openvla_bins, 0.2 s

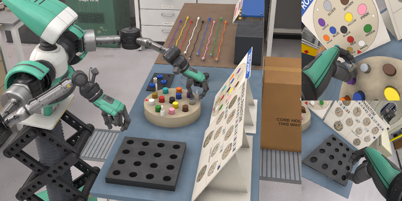R -122 91 1523, 5 86 51, 98 5 -19, 31, tips 15 24 124, 23 70 125, 6 70 125, -10 40 66, -22 39 59. L 203 -23 1898, 5 85 52, -100 2 6, 24, tips 15 -28 124, 24 -67 125, 6 -67 125, -10 -41 60, -22 -40 54. Base. Camera 1039, -5 -85 -52

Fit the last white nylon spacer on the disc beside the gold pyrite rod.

128 128 128 128 128 128 80 128 128 128 128 128 128 128 128 128 128 128 128 128 128 128 127 123 124 128 128 128 67 128 128 128 128 128 128 128 128 128 128 128 130 129 129 131 128 128 128
